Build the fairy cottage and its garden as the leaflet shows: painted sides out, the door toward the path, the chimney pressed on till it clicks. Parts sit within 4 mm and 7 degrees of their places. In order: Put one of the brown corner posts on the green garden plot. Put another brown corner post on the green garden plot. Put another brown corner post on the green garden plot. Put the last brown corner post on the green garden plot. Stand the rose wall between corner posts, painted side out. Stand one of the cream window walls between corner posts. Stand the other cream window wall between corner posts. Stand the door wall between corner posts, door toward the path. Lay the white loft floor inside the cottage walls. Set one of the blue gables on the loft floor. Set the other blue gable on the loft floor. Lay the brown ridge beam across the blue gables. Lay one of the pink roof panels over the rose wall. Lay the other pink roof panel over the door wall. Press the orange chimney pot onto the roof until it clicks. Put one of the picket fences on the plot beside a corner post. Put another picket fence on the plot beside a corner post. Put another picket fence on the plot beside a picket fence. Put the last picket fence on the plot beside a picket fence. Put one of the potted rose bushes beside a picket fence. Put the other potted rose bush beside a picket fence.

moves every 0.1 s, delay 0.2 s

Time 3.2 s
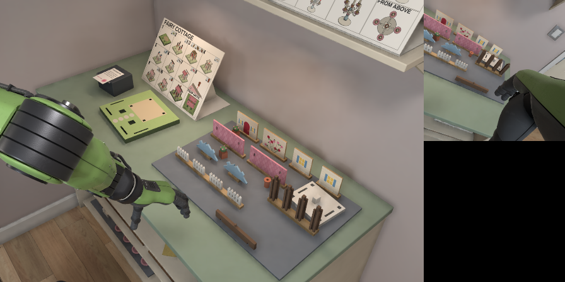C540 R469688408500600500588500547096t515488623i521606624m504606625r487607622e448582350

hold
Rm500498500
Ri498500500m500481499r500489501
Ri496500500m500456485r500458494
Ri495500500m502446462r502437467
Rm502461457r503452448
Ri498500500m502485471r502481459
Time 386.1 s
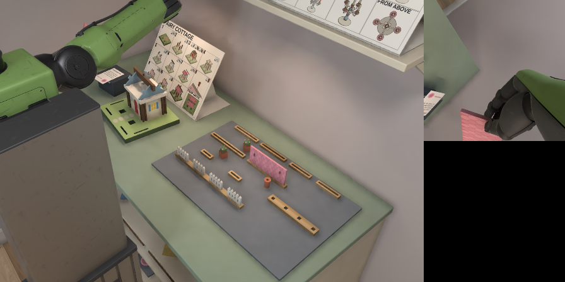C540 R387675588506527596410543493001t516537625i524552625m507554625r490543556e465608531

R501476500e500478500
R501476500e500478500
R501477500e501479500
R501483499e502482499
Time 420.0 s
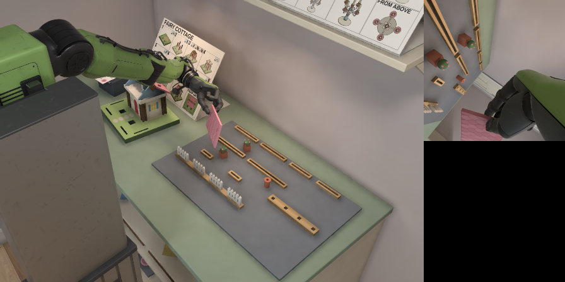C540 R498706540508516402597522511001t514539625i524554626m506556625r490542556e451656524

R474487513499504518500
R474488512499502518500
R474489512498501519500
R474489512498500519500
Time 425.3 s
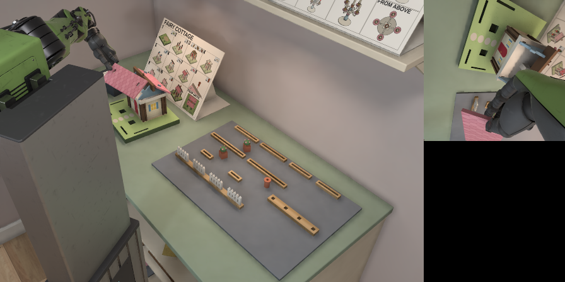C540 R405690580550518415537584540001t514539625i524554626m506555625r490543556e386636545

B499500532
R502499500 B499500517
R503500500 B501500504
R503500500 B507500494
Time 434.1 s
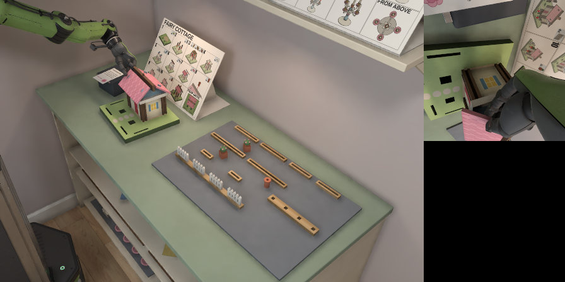C540 R415718617524518405562573529001t514539625i524554626m506555625r490543556e364658596

R501501501501500500500
R501501501501499500500
R501501500t504522491m500491496
R501501500501499500500
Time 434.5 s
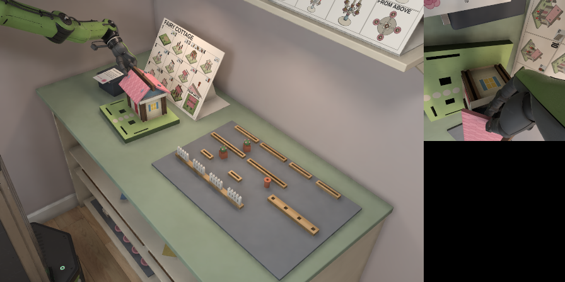C540 R415718617524519405562573529001t514539625i524554626m506555625r490543556e364658597

hold
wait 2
Rt502511496i499494498m500495498
Rt500499500i500499500m500499500
Rt500499500i500502500m500502500
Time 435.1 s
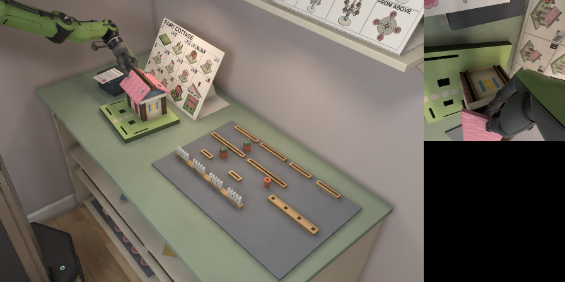C540 R416719618524519405561573531001t514539625i524554626m506556625r490543556e364658597

Rt500498500i500503500m500503500
Rt500498500i500504500m500504500
Rt500493500i499508500m500507500r500499502
Rt501493499i499508499r500499505
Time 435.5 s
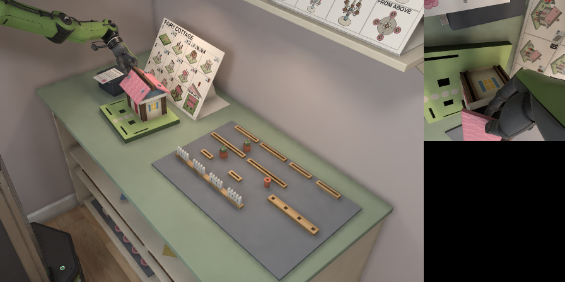C540 R416719618524519405561573531006t514536625i524556626m506558626r490543556e364658597

Rt501496499i500505499m500503500r500499505
Rr500499505
Rr500499505
R499499503501500501500r500499504
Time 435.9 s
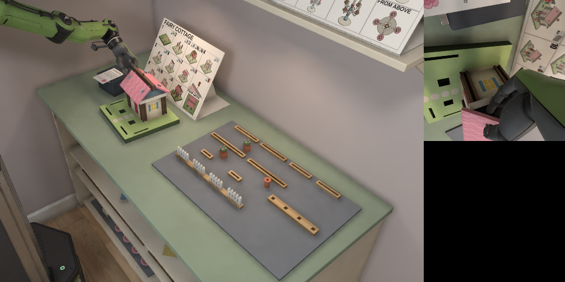C540 R416719618524519405561573531019t515530624i523564625m506564626r490542560e364658597

R497497509503499501500r500499503
R495495516505498501500
R494494519506498502500
R495493519507499501500t500491500i500508500m500509500
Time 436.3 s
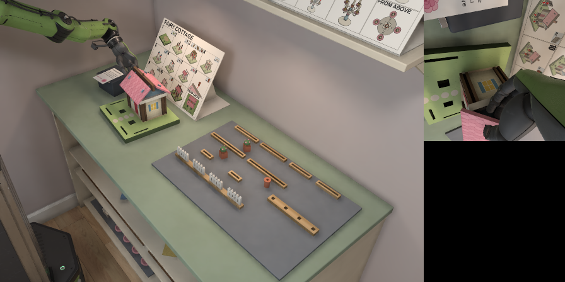C540 R415718619525521405561573532019t515530624i524564625m506564626r490541565e364658598

R496492517508501498500t500488500i500511500m500511500
R497490515509503495500
R497487515510505493500
R496485516512506492500
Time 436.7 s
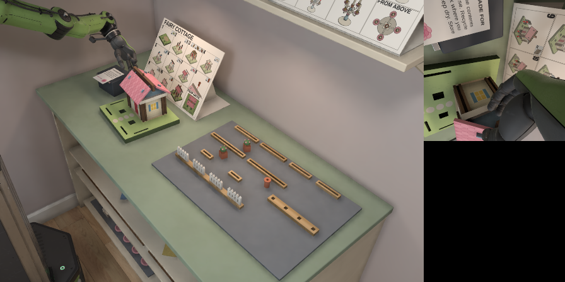C540 R413716627526530408560569539034t515523624i524571625m507571626r490540566e363656600

R496483518513507492500
R495482519514508492500
R495481519515508491500
R494481517515507491500
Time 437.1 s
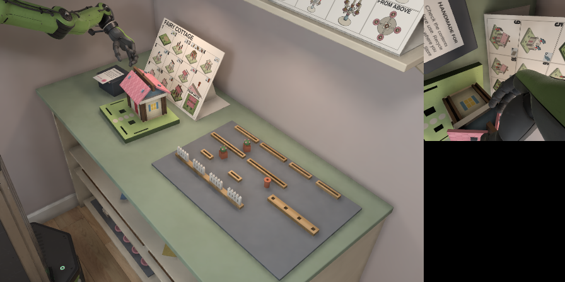C540 R412711635522542412571555544042t515518624i524575625m507575626r490540566e365655599

R495481516514507492500
R495482514513507494500
R495484512511506495500
R495488509508504496500
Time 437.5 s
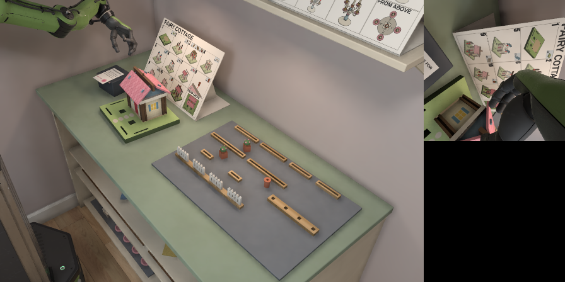C540 R410703643519558421582536546042t515518624i524575625m507575626r490540566e367654599

R497492506506503497500
R498495503504502498500
hold
R500499500
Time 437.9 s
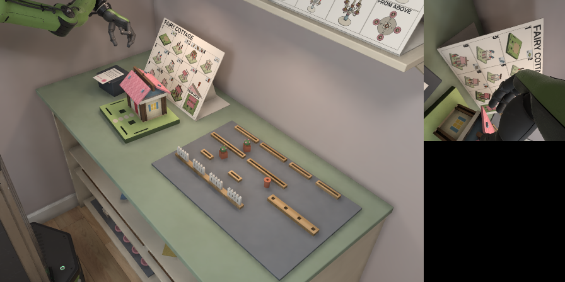C540 R408698647518567428587524544042t515518624i524575625m507575626r490540566e368652599

hold
hold
B498500501
B493500504
B485500509
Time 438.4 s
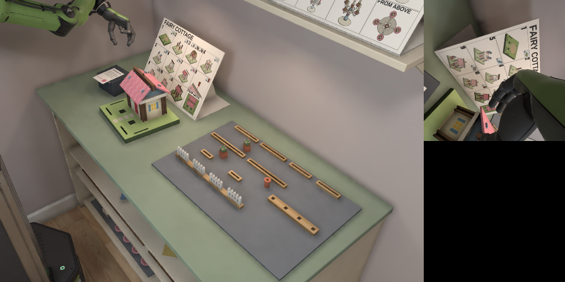C540 R408698648518568428587523543042t515518624i524575625m507575626r490540566e368652599

B477500514
B469500518
B462499522
B455499526
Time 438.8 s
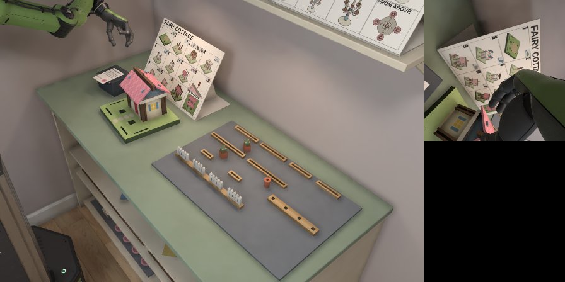C540 R406698645520567429586523546042t515518624i524575625m507575626r490540566e368652595

R499500499 B449499529
B443498533
R500499499 B438498538
B434498539
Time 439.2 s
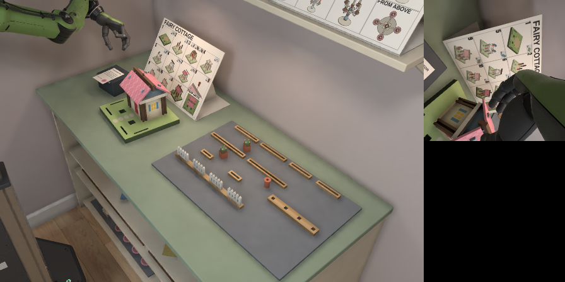C540 R404698636526567431582523553042t515518624i524575625m507575626r490540566e370652585

B431498540
B429497543
B427497543
B426497543
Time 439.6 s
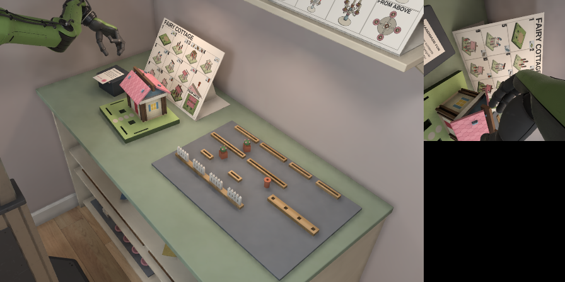C540 R402698624534568434575523562042t515518624i524575625m507575626r490540566e374652569

B427497542
B429497542
B431497540
B433497539
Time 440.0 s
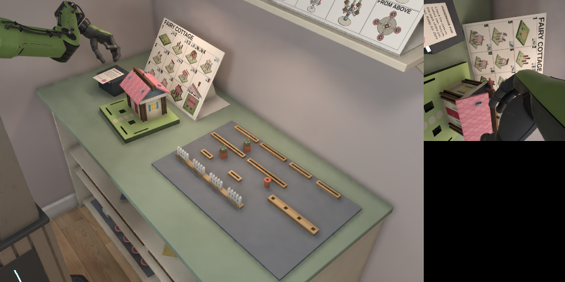C540 R401697610542568439566523571042t515518624i524575625m507575626r490540566e380652553

B438498536
B443498533
B448498531
R499501501 B454498527
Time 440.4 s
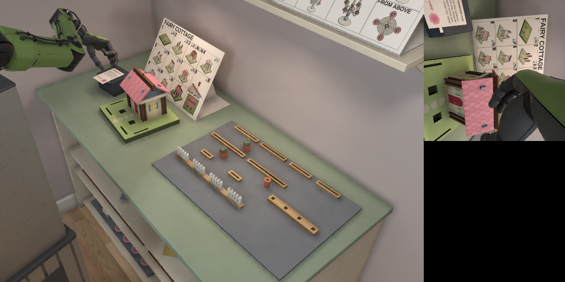C540 R402697598548568445558523578042t515518624i524575625m507575626r490540566e388652538

B461499521
B468499517
R500500501 B476499514
B484499510
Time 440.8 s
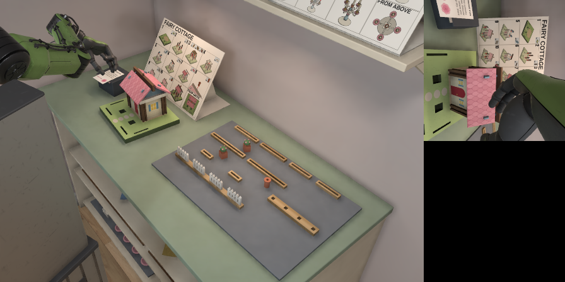C540 R404698590552568448551523583042t515518624i524575625m507575626r490540566e395652529

B492500504
B497500499
B500500493
B501500484
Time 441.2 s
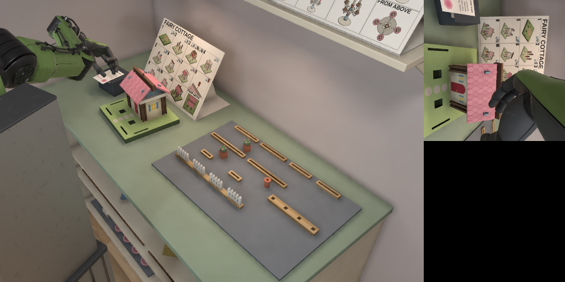C540 R405698588554568450550523584042t515518624i524575625m507575626r490540566e398652525

B501500474
R502500499 B500500464
B500500455
R502500500 B500500447
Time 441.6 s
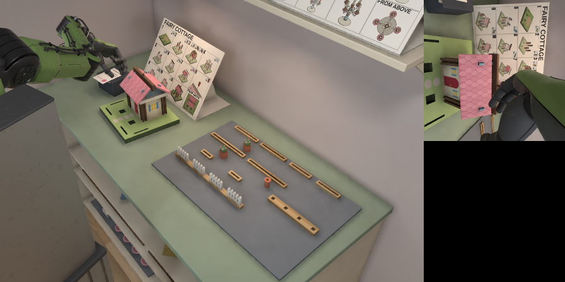C540 R415698586551568446555523581042t515518624i524575625m507575626r490540566e404652524

B500500440
B500500434
R501500499 B500500428
B499500423
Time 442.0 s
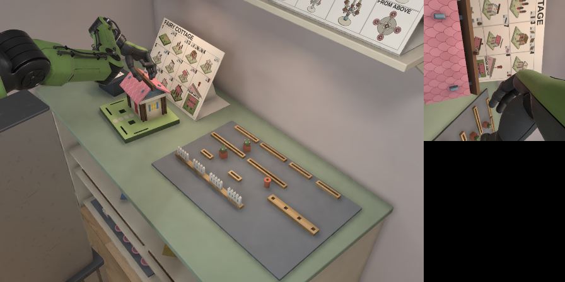C540 R444698578541567439567523571042t515518624i524575625m507575626r490540566e421652519

R501500499500501500500 B499499420
B500499418
B500499416
B500499417
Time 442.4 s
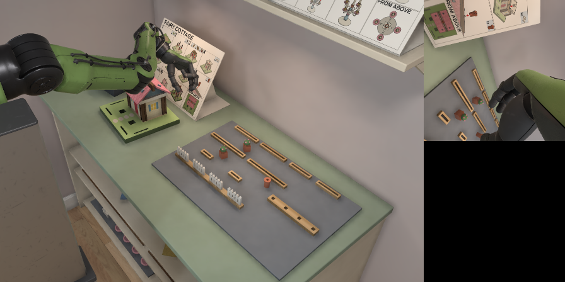C540 R482698559526568431582523553042t515518624i524575625m507575626r490540566e445652508

B500499417
B500499419
B499499422
B499499426
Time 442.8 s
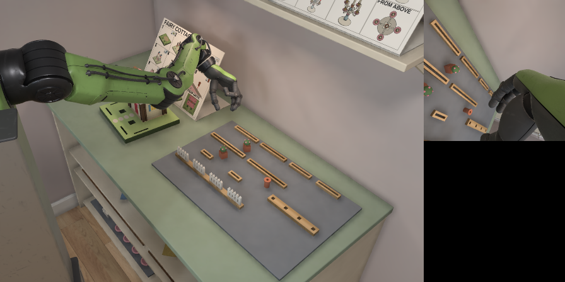C540 R516698530508568427592523531042t515518624i524575625m507575626r490540566e467652489

R499499500 B499499431
B500499436
B500499443
B500499452
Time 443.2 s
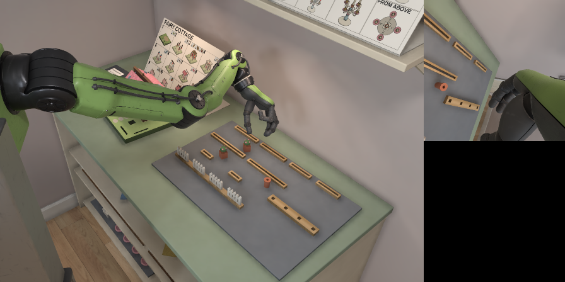C540 R539698498492568427597523511042t515518624i524575625m507575626r490540566e483652468

R499500501500499500500 B499499460
B499499468
R498499500 B499499477
B500499486
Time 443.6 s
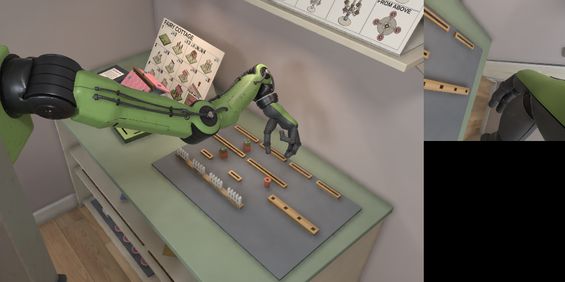C540 R550698475483568428597523498042t515518624i524575625m506575626r490540566e491652452

R498500502
R499500502
hold
hold
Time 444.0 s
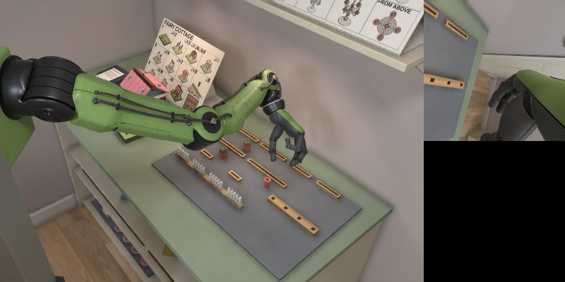C540 R552698469480568429597523495042t515518624i524575625m506575626r490540566e493652446

hold
B500500500
Rt500499501i499503501m500499499
Rt500491502i498511502m499486491
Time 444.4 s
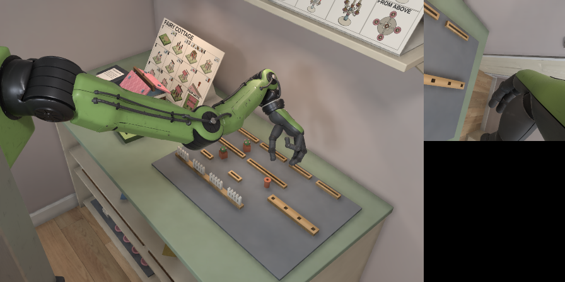C540 R552698470480568429597523495042t515518624i524575625m506575626r490540566e493652447

Rt500481501i495521501m499472473
Rt500475498i493523498m500473463
Rt500480497i494517496m501487466
Rm501498480
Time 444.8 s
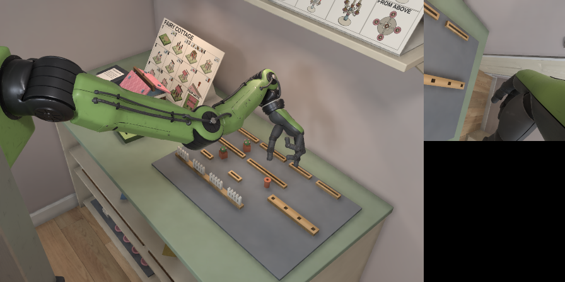C540 R552698470480568429597523495054t515504626i520593627m505551605r490540566e493652446

Rm500499490
Rm500499494
hold
R500501501t500510502i499488502
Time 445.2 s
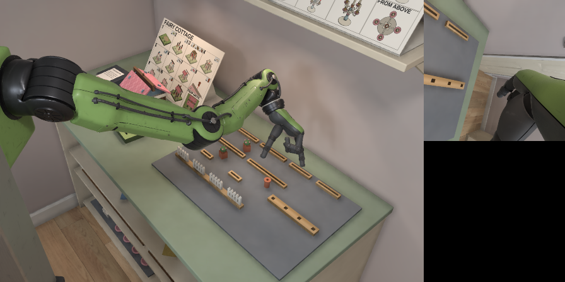C540 R552698470480568429597523495072t515488623i516605624m506544577r490540566e493652446

R501505504502500498500t500516502i499482502
R501510507504500495500t500514501i500485501
R501515509506500493500t500510500i500489500
R502518511508500493500t500508499i500489500
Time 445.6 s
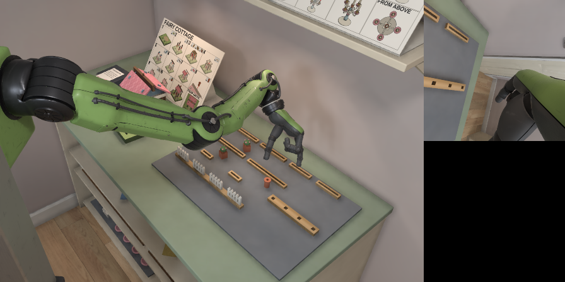C540 R552699471482570431598521496052t515500625i515590626m506544574r490540566e493653447

R502519512509499493500t500510500i500489500
R502519513509499493500t500511500i500495500
R501519513510500493500t500501500i500498500
R500519513510500494500t501504499i501492499m500500499r500500499
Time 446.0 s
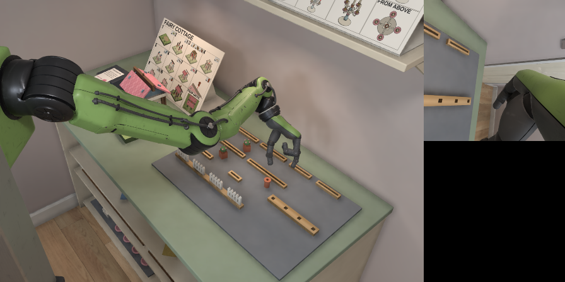C540 R553707476490578439599512498033t515512625i515577626m506544574r490540566e491656446

R499517513510500494500t500502500i500498500m500500501r501500500
R499517513510500494500t500501500i500499500m500500501
R498518513511500495500t500502500i500503500r500500501
R497517514511500496500i500501500
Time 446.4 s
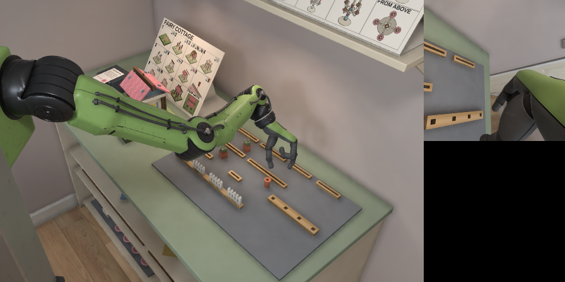C540 R553715481497587451600503499027t515517624i515573625m506543574r490540566e489659445

R497516513511501496500
R496516513511501496500
R495516513511500496500
R495516513511500497500
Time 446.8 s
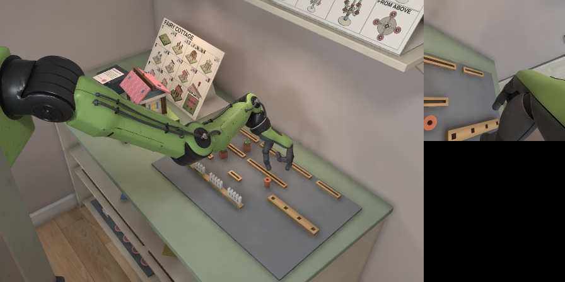C540 R553723488502594465600497498026t515518624i515575625m506544575r490540566e487662443

R494515512511501498500
R493515512512501498500
R493515512512501498500
R494516511511501499500
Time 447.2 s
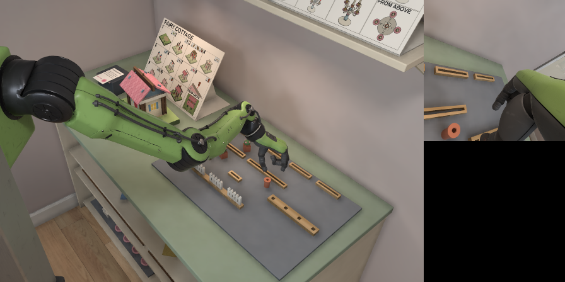C540 R550729493506598481600493496026t516518624i515575625m506544575r490540566e485665442

R495518508509500501500
R496520505506500502500
R498517502
R500511501502500501500
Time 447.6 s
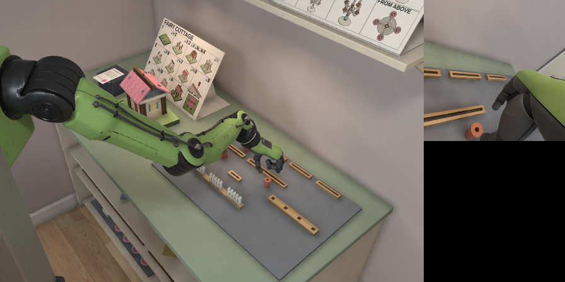C540 R548737498506600495600493494026t515518624i515575625m506544575r490540566e482668441

R500505500
hold
R499500500
hold
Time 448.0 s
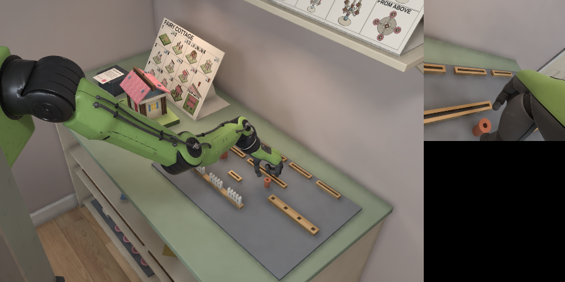C540 R548741498505600497600495494026t515518624i515575625m506544575r490540566e481669442

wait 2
R501504500500499501500
R501508500
R500511500500499502500
R500511500
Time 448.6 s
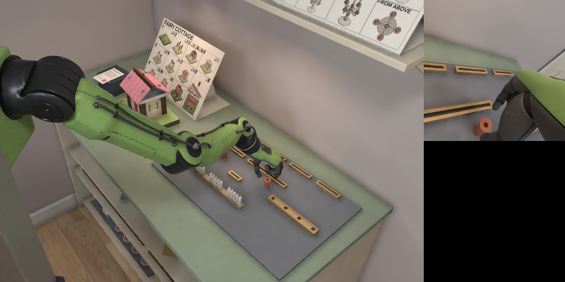C540 R548742498504600498600496495026t515518624i515575625m506544575r490540566e481669443

R500509500501500501500
R500509499501500501500
R500508500501500501500
R500508500501499501500
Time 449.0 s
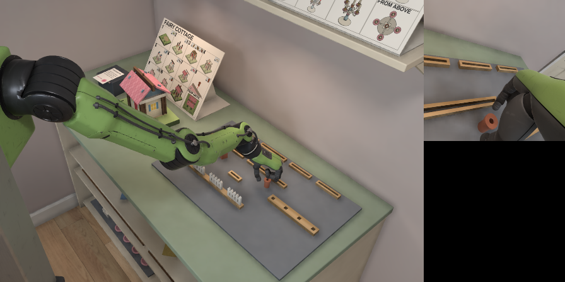C540 R548747498502600498600498496026t515518624i515575625m506544575r490540566e480669446

R500507500
R500506500501500501500
hold
hold
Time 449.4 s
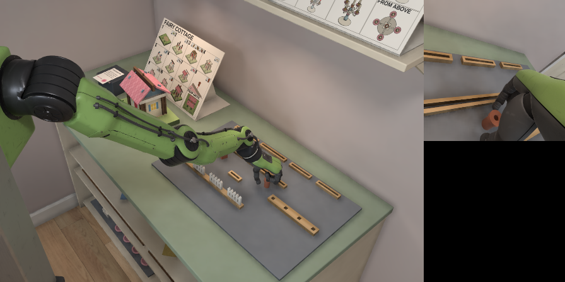C540 R548750498500600500600500497026t515518624i515575625m506544575r490540566e479668449

hold
Rt500505500i500495500
hold
Ri499495500
Rt499504500i499495500
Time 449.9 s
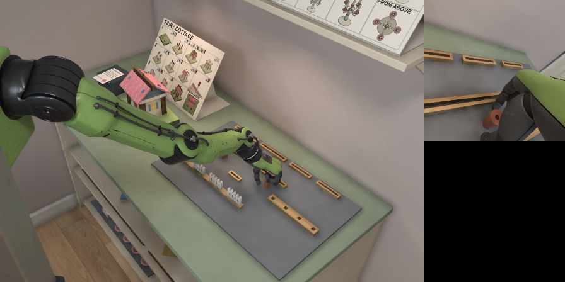C540 R548751498500600500600500496022t516521624i516572625m506544575r490540566e479668450

Ri500495500
Rt499504500i500494500
Rt500504500i500494500
Rt500504500i500494500
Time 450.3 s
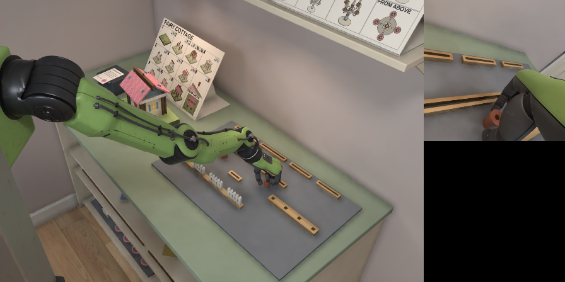C540 R548751498500600500600500496015t515525624i515567626m506543575r490540566e479668450

Rt501504500i501494500
Rt500504500i501494500
Rt500502500i500496499
Rt501507498i501492497m500500498r500500498
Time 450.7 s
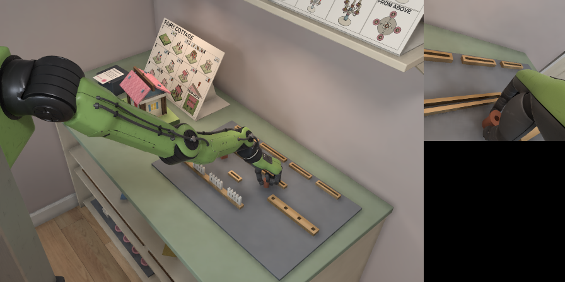C540 R548751498500600500600500496008t515529625i516561626m506544575r490540566e479668450

Rt501512496i502488495m500500497r500500497
Rt501514496i502488496m500500497r500500497
Rt501514496i502487496m500500497r500500497
Rm500500497r500500497
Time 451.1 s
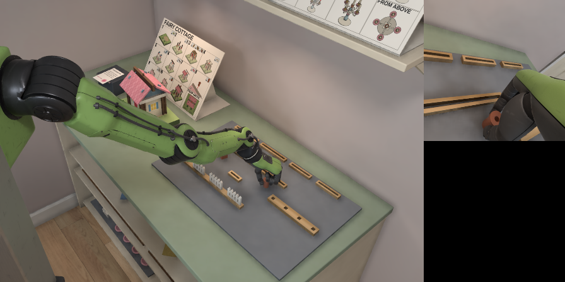C540 R548751498500600500600500496007t515530624i516558625m506544572r490540564e479668450

Rt501510498i501491497m500500497r500500497
Rt501506499i501494498m500500497r500500497
Rm500500497r500501498
Rt501507498m500500497
